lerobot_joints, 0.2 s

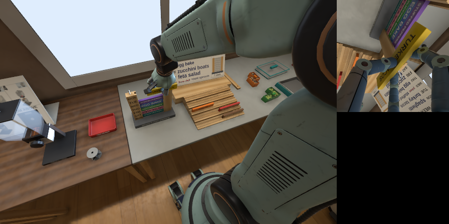R joints -5 -3 118 -8 38 16, 434 19 267, 32 -4 -95, 94 -9 32, 34, tips 0 0 141, 31 21 147, -31 21 147. Torso joints 255. Base. Camera 38 179 692, 52 -25 -82, -43 -90 0
{"j1.pos": -4.9, "j2.pos": -2.6, "j3.pos": 117.8, "j4.pos": -7.8, "j5.pos": 37.7, "j6.pos": 16.0, "grip.pos": 24, "thumb_x.pos": 0.0, "thumb_y.pos": -0.4, "thumb_z.pos": 140.7, "index_x.pos": 30.5, "index_y.pos": 21.4, "index_z.pos": 147.0, "middle_x.pos": -31.0, "middle_y.pos": 21.1, "middle_z.pos": 146.6, "t1.pos": 255.0, "forward.pos": 0.0, "left.pos": 0.0, "turn_left.pos": 0.0}

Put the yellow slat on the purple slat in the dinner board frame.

{"j1.pos": -9.2, "j2.pos": 0.7, "j3.pos": 112.2, "j4.pos": -9.6, "j5.pos": 40.6, "j6.pos": 20.9, "grip.pos": 14, "thumb_x.pos": 0.0, "thumb_y.pos": 13.2, "thumb_z.pos": 130.5, "index_x.pos": 26.1, "index_y.pos": 9.8, "index_z.pos": 144.9, "middle_x.pos": -26.1, "middle_y.pos": 9.1, "middle_z.pos": 144.0, "t1.pos": 255.0, "forward.pos": 0.0, "left.pos": -0.1, "turn_left.pos": 0.0}
